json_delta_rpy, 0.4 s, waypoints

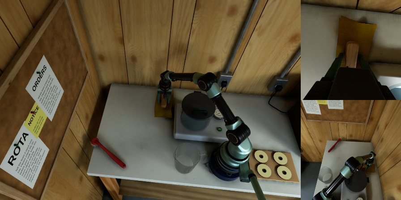R 353 -362 27, 0 0 -100, -100 0 0, 50. Camera 365 428 1112, 5 -59 -81, -99 -10 1

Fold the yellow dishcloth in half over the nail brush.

{"arm": {"position": {"x": 0.0, "y": 0.0, "z": -8.1}, "rotation": {"roll": 0.0, "pitch": 0.1, "yaw": 0.3}}}
